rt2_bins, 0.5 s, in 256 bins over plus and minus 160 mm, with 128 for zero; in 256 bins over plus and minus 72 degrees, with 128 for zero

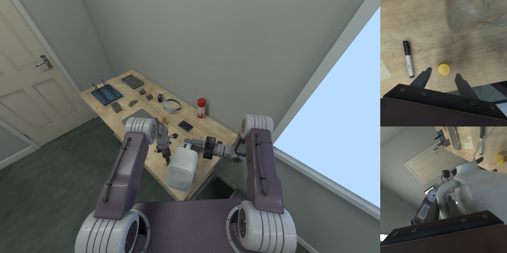R 455 -1 294, 28 96 1, -27 9 -96, 24. L 497 130 78, 1 0 -100, -94 -33 -1, 70. Camera 23 -4 938, 65 -3 -76, -4 -100 0

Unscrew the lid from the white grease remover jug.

0 131 127 130 129 133 128 254 127 127 146 128 128 128 92
